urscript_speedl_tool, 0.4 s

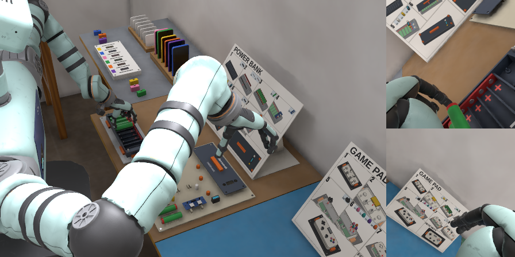R 111 575 641, 0 100 0, 97 0 24, 81, tips 13 -10 103, 18 89 104, 3 89 105. L -222 1017 1267, 0 100 0, -90 0 -43, 41, tips 13 -3 105, 13 -75 106, 5 -37 53. Base. Camera 1064, 1 63 77, 100 -2 0

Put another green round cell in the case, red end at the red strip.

speedl(in_tool([-0.001, 0.000, 0.000, 0.00, 0.00, 0.00]), a=5) # right
rq_move(0) # right
set_thumb([0.000, 0.000, 0.000]) # right
set_index([0.000, 0.000, 0.000]) # right
set_middle([0.000, 0.000, 0.000]) # right
speedl(in_tool([0.001, 0.001, 0.014, 0.00, 0.00, -0.02]), a=5) # left
rq_move(174) # left
set_thumb([0.000, 0.000, 0.000]) # left
set_index([0.000, 0.000, 0.000]) # left
set_middle([0.000, 0.000, 0.000]) # left
set_base([0.000, 0.000, 0.000])
